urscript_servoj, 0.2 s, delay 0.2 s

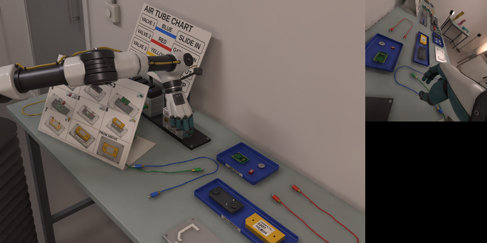R joints -23 110 62 -95 89 -61, 312 -692 988, 4 -4 -100, -76 -65 0, 27, tips 15 25 124, 24 67 125, 6 67 125, -10 40 66, -21 39 59. Torso joints 305. Base. Camera -916 -1085 1858, 80 26 -54, 33 -94 4
servoj([-0.4057, 1.9270, 1.0841, -1.6545, 1.5516, -1.0639])
rq_move(183)
set_thumb([0.015, 0.025, 0.124])
set_index([0.024, 0.067, 0.125])
set_middle([0.006, 0.067, 0.125])
set_ring([-0.010, 0.040, 0.066])
set_little([-0.021, 0.039, 0.059])
set_torso([0.305])
set_base([0.000, 0.000, 0.0000])

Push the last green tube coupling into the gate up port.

servoj([-0.4215, 1.9367, 1.0806, -1.6421, 1.5441, -1.0619])
rq_move(185)
set_thumb([0.015, 0.026, 0.124])
set_base([0.013, 0.001, -0.0199])
